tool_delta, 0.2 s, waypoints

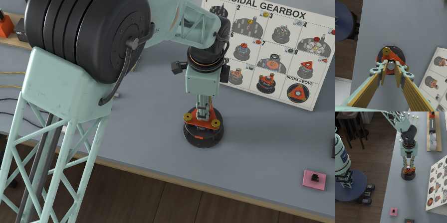R 45 1081 652, 0 100 0, 20 0 98, 24. Camera 1204, -5 86 51, 100 6 0

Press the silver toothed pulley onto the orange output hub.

R500500507500500500488
